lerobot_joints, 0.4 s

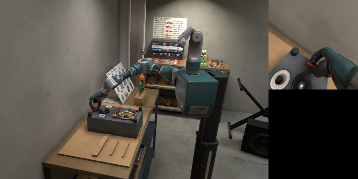R joints 88 60 -101 101 48 -61 72, 607 -280 138, 4 -1 -100, 96 -29 4, 12, tips 14 32 125, 24 59 125, 6 59 125, -10 43 56, -22 42 51. Torso joints 760. Base. Camera 469 1100 836, -9 -92 -37, -100 8 2
{"j1.pos": 87.6, "j2.pos": 60.1, "j3.pos": -100.6, "j4.pos": 100.9, "j5.pos": 48.2, "j6.pos": -60.8, "j7.pos": 72.4, "grip.pos": 13, "thumb_x.pos": 14.3, "thumb_y.pos": 31.9, "thumb_z.pos": 124.7, "index_x.pos": 24.2, "index_y.pos": 59.1, "index_z.pos": 125.2, "middle_x.pos": 5.8, "middle_y.pos": 59.0, "middle_z.pos": 125.4, "ring_x.pos": -10.3, "ring_y.pos": 43.1, "ring_z.pos": 55.9, "little_x.pos": -22.1, "little_y.pos": 41.8, "little_z.pos": 50.6, "t1.pos": 760.3, "forward.pos": 0.0, "left.pos": 0.0, "turn_left.pos": 0.0}

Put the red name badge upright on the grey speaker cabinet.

{"j1.pos": 87.6, "j2.pos": 60.2, "j3.pos": -100.6, "j4.pos": 101.1, "j5.pos": 48.2, "j6.pos": -61.1, "j7.pos": 72.4, "grip.pos": 20, "thumb_x.pos": 14.4, "thumb_y.pos": 27.1, "thumb_z.pos": 125.1, "index_x.pos": 24.1, "index_y.pos": 61.9, "index_z.pos": 125.2, "middle_x.pos": 5.8, "middle_y.pos": 61.7, "middle_z.pos": 125.4, "ring_x.pos": -10.7, "ring_y.pos": 42.5, "ring_z.pos": 55.6, "little_x.pos": -21.4, "little_y.pos": 41.0, "little_z.pos": 51.3, "t1.pos": 760.1, "forward.pos": 0.0, "left.pos": 0.1, "turn_left.pos": 0.0}
